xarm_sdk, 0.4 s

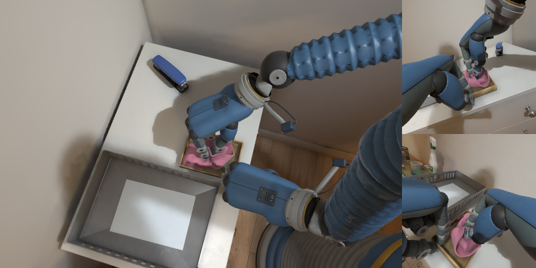R 638 295 37, -21 16 -96, 38 92 7, 0, tips 27 61 198, 35 84 201, 11 72 101, -19 69 90. L 539 259 32, 32 -1 -95, -66 -72 -22, 0, tips 26 -62 197, 30 -88 200, 11 -72 101, -19 -69 90. Camera 470 417 817, 27 -15 -95, -49 -87 0
right.set_servo_cartesian([638.2, 295.3, 36.8, 176.1, -14.9, 158.5])
right.set_gripper_position(0)
right.move_thumb(26.7, 61.5, 197.8)
right.move_index(35.5, 83.9, 200.9)
right.move_middle(11.4, 72.3, 101.0)
right.move_ring(-19.3, 69.2, 90.0)
left.set_servo_cartesian([538.8, 258.5, 31.7, -167.1, -13.9, -45.5])
left.set_gripper_position(0)
left.move_thumb(26.0, -62.0, 197.4)
left.move_index(30.0, -88.0, 200.3)
left.move_middle(11.1, -72.0, 101.4)
left.move_ring(-18.6, -68.6, 90.0)

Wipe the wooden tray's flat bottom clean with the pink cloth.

right.set_servo_cartesian([603.0, 239.1, 33.2, 176.4, -15.0, 158.7])
right.move_thumb(29.4, 83.6, 189.5)
right.move_index(35.3, 59.1, 190.8)
right.move_middle(11.5, 71.8, 101.8)
right.move_ring(-19.3, 69.3, 90.1)
left.set_servo_cartesian([539.0, 258.4, 32.2, -167.0, -13.9, -45.6])
left.move_thumb(27.0, -67.6, 195.7)
left.move_index(31.0, -79.0, 197.3)
left.move_middle(11.0, -72.0, 101.2)
left.move_ring(-18.6, -68.7, 89.9)
